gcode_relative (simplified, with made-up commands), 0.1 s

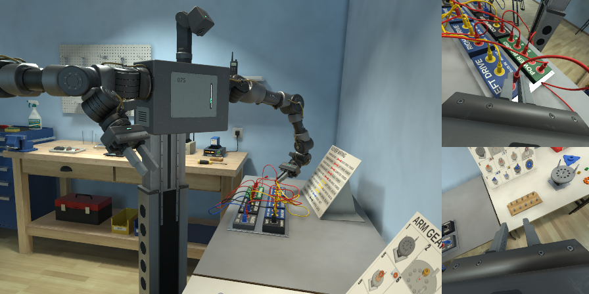R 466 -361 331, 65 30 -70, 42 -91 0, 32. L 106 556 77, -8 -85 -53, -100 9 0, 11. Base. Camera 1151 -691 513, -76 62 -16, 63 78 3

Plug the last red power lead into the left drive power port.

T2 G91 G1 X0.7 Y1.5 Z-0.3 A0.0 B0.0 C0.0 S0.4
